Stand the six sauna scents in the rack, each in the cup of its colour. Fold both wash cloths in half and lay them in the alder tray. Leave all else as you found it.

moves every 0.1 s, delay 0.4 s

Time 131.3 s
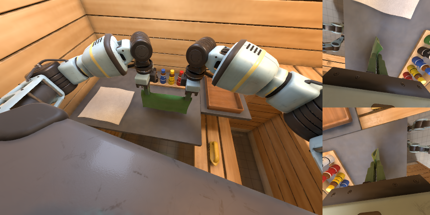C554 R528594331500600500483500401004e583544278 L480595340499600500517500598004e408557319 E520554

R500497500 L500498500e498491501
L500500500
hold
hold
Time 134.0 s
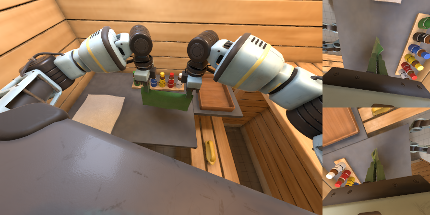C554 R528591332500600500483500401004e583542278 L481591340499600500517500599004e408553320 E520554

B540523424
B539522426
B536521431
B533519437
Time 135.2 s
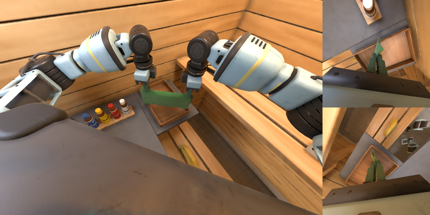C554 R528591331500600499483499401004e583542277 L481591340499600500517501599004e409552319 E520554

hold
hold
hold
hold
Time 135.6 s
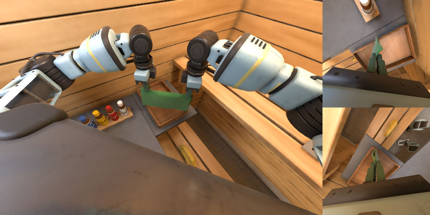C554 R528591332500600500483500401004e583542278 L481591340499600500517500599004e408553320 E520554

hold
hold
hold
hold
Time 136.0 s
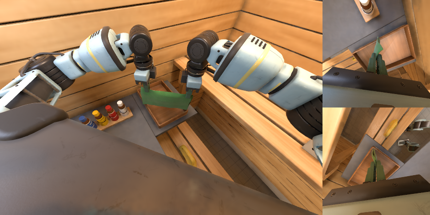C554 R528591331500600500483500401004e582542278 L481591340499600500517500599004e408553320 E520554

hold
hold
hold
hold
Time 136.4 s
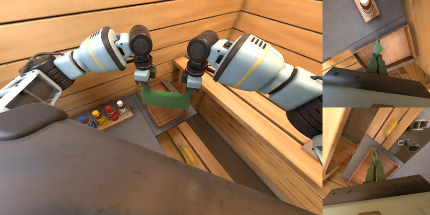C554 R528591331500600500483500401004e582542278 L481591340499600500517500599004e408553320 E520554

hold
hold
hold
hold
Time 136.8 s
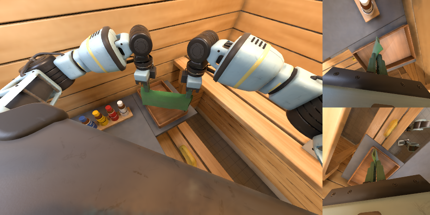C554 R528591331500600500483500401004e582542278 L481591340499600500517500599004e408553320 E520554

hold
hold
hold
hold
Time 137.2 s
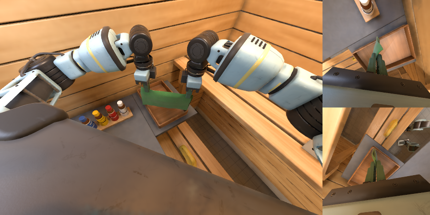C554 R528591331500600500483500401004e582542278 L481591340499600500517500599004e408553320 E520554

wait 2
Le502507499
Le504515498
Le506519498
Le507520498
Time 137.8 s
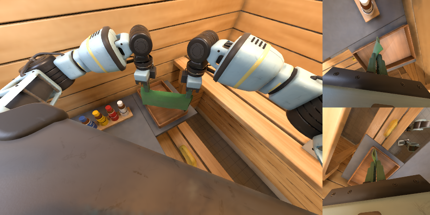C554 R528591331500600500483500401004e582542278 L481591340499600500517500599004e408553320 E520554

Le508519497
hold
hold
hold
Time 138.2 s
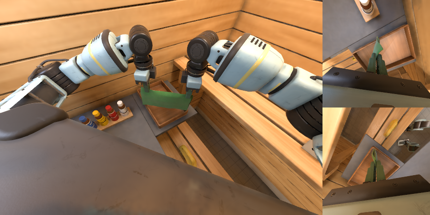C554 R528591331500600500483500401004e582542278 L480591340500600500517500599004e411560319 E520554

hold
hold
hold
R499500499500502501500 L499500500500502500500
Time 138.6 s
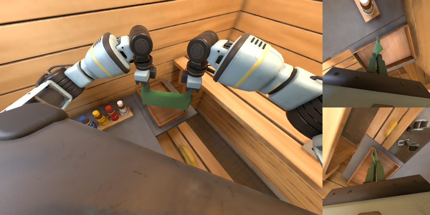C554 R528591332500600500483500401004e582542278 L481591340499600500517500599004e412563318 E520554

R498500498501505501500 L499500501500505500500
R497500496501506501500 L498500502500506500500e496493501
R495500493500506501500 L496499502500506501500e494489502
R492499490500508501500 L495499503500508501500e493487502
R489499488500510501500 L494499504500510501500e492485501
R486499487500512501500 L493499506501512501500e491483500
R483499485500513501500 L492499506501514501500e491484500
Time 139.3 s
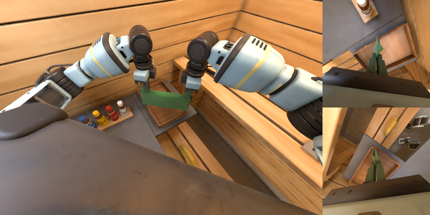C554 R527591331499600501478500402004e583543277 L480591341499600500522500597004e411561318 E520554

R480499483500514501500 L490499506501515501500e490484500
R478499483501516502500 L490499506501515501500e491485499
R476498484501516502500 L490499507501516502500e492489498
R474499485501516502500 L490499507501516502500
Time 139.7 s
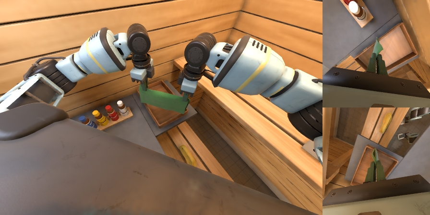C554 R521591325498600501462500407004e583544277 L477591343497600501538500592004e407554319 E520554

R473501488501516501500 L489500508501515502500
R473500491501515501500 L489499510501515501500
R472501494501514502500 L489501512501515501500
R472502497502514502500 L488502513502514502500
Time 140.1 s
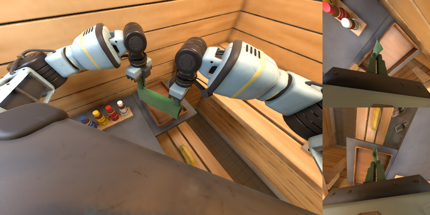C554 R512590318496600503442500418004e580545279 L473591346496600503558500581004e403549318 E520554

R473503500502513502500 L488503513502512502500
R474503502502511502500 L489503513502511502500
R477503503501510501500 L491503512502510501500
R481503504501508501500 L492503511502508501500
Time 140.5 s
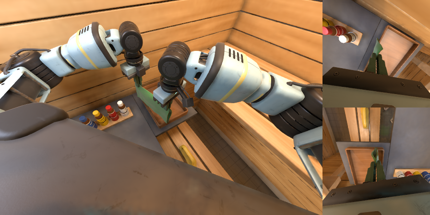C554 R502590315495600506428500431004e574545280 L469591349495600505573500568004e401549318 E520554

R487505504501505501500 L494505509501506501500
R494507504501503500500 L497507506
R498506504 L499506504
R499504503 L500504503
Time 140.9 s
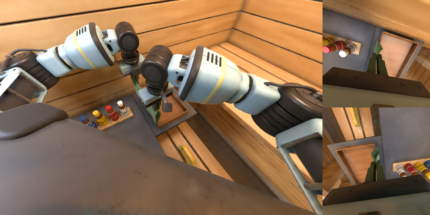C554 R491592315494599509417500445004e565546282 L464592355494599509583500555004e399549317 E520554

hold
hold
hold
hold
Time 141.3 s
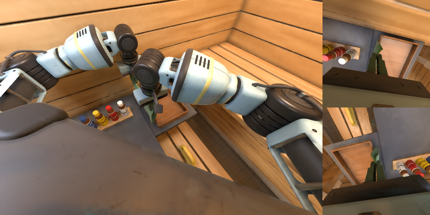C554 R487594317494599510414500449004e561548282 L462594358493599510586501551004e398549316 E520554

hold
hold
R501501501 L500501500
R502502501 L501502500
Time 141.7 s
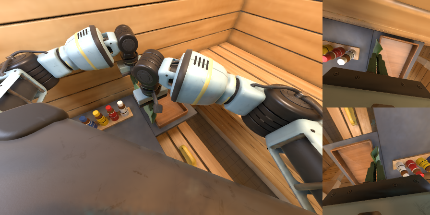C554 R487594317494599510414500449004e561548282 L462595358493599510586501551004e399549316 E520554

R503504501 L502504501500501499500
R503506502 L504506502
R505509503499500500500 L505509503
R507511504e504502500 L507511504499500500500
R509513505 L509513505
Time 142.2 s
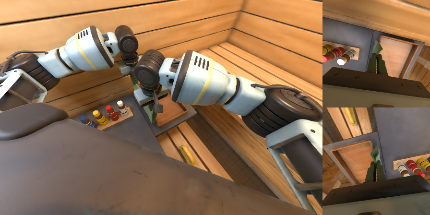C554 R487595317494599510414500449004e561548282 L462595358494599510586500551004e399550316 E520554

R511514506499500499500 L511514506499500499500
R512515507 L511514507e511503504
R511515507499501499500 L512514507
R512514507499501499500 L512514507499500499500
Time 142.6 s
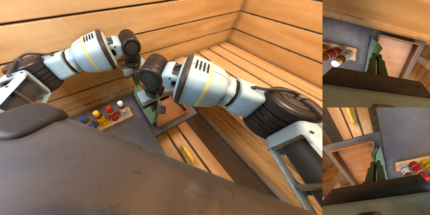C554 R489599319494599509414500449004e563549282 L465599359494599509586500551004e401551317 E520554

R513513507 L513515507
R513513508499500500500 L513514507499501499500
R513513508499500499500 L513513507499501499500
R513513507499500499500 L513513507
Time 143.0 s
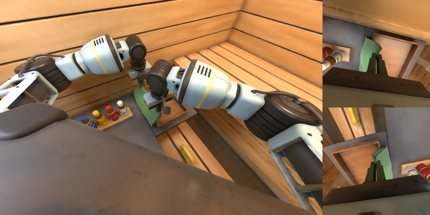C554 R495606322496600507414500449004e565552281 L470606363495600507586500551004e407554319 E520554

R513513507499500499500 L512513507499500499500
R514513508 L513513508
R513513508499500499500 L513512508
R513513507 L513512508499500500500
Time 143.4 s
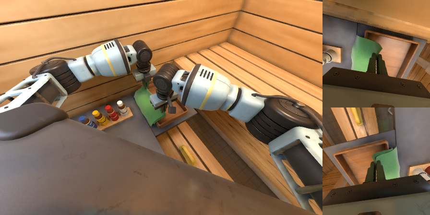C554 R500611325497600506414500449004e567554280 L475611365497600506586500551004e412556320 E520554

R513512507499500500500 L513513508499500499500
R514512508499501500500 L514513508
R513512508 L513512508
R512511507 L512510507500501500500
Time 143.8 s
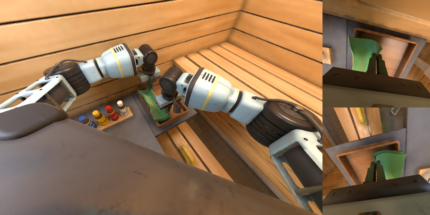C554 R506617328498600504414500448004e569558279 L481617369497600504586500551004e421559321 E520554

R511509506500500499500 L510508506
R508506504 L508506505500500500500
R506504503 L506505504
R504503503 L504504503
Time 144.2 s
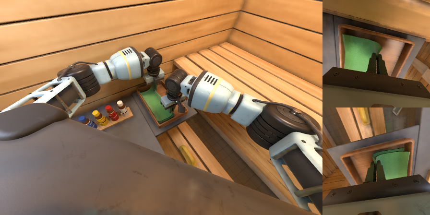C554 R511622331498600503414500449004e570559279 L486622372498600503586500551004e427561322 E520554

R503502502 L503502501
hold
hold
hold
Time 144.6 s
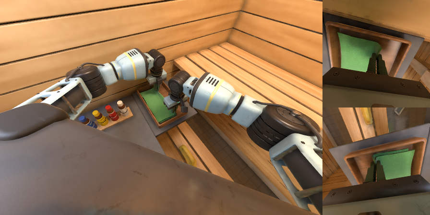C554 R515624333498600503414500449004e571561278 L490625374498600503586500551004e433562322 E520554

L501500501
R501501501499500500500 L502501502
R503501502 L504501502
R505501503 L505501503
R506501503 L506501503
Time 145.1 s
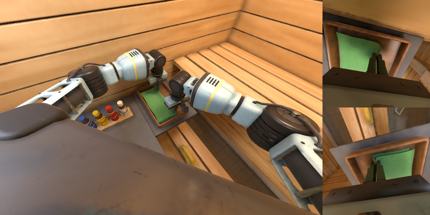C554 R515625334498600503414500449004e571561278 L490625374498600503586500551004e434562322 E520554

R506502503 L506502503
R505502503 L505502504
R505501503 L505502504
R504501502 L504501502
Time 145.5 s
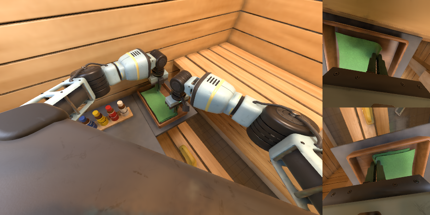C554 R517625334498600502414500449004e571561278 L492625375498600503586500551004e436562322 E520554

R503501502 L503501501
Re501497501
hold
hold
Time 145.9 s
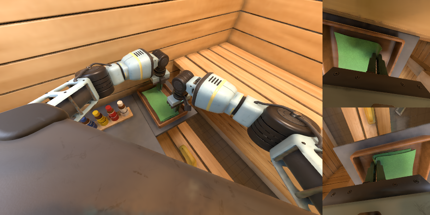C554 R519626336498600502414500449005e571561278 L494626377498600503586500551004e440562322 E520554

hold
hold
R500501500500500500515 L500501500499500500514
R500501500500500500513 L500501500499500500513
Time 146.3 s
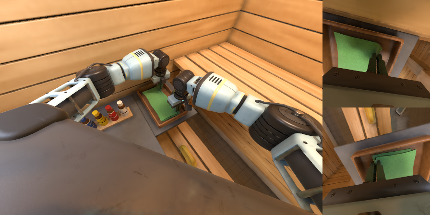C554 R519625336498600502414500449005e572560278 L494626377498600503586500551004e441562322 E520554

hold
hold
hold
hold
hold
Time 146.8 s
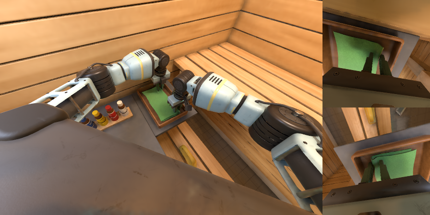C554 R519626336498600502414500449018e572560278 L494626377498600502586501551017e441562322 E520554

hold
R500499500 L501499501501500499500
R501498501501500500500 L502498502
R503497502 L503497502
R505495503 L505495502e507493501
R506492503 L506491503
R506488503 L506488503
R504486501 L504487500500500501500
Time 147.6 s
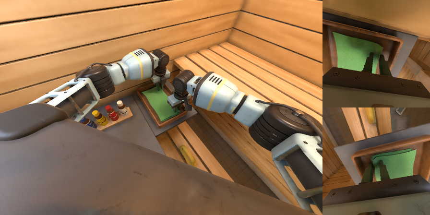C554 R519625336498600503414500449018e572560278 L495626377499600503586499551017e441562322 E520554

R501483499501500500500 L502483499501500501500
R500483498 L501482499
R500483498 L500482499501500500500
R500483497500500501500 L500483497
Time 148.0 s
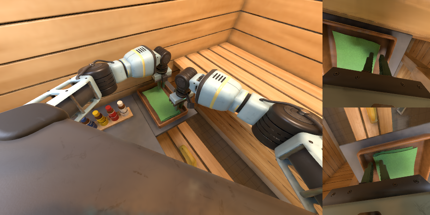C554 R521622337498600503414500449018e573558278 L497623378499600503586499551017e444559322 E520554

R499483495501500501500 L499483495501500501500
R499485493 L498485493501500501500
R498486491501500501500 L498486491501500501500
R498487491501500501500 L497487491501500501500
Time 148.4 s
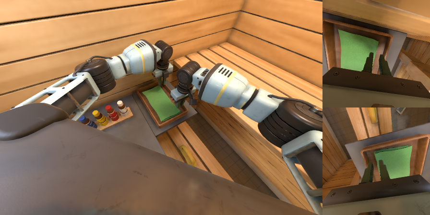C554 R522614337498600504414501449018e577554278 L498614378498600505586499551017e442555323 E520554

R498488492501500501500e508492499 L498488492
R499491494501500500500 L499491494501500500500
R499493496501500500500 L499493495
R499495497 L499495496
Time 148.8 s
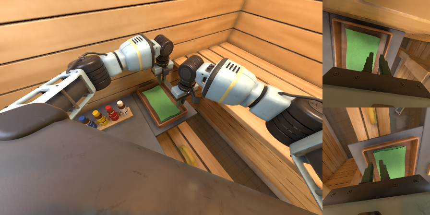C554 R521608334497600506414500449018e579553278 L497609375497600506586499551017e439554324 E520554

R500497498 L499497498
Le500496500
hold
hold
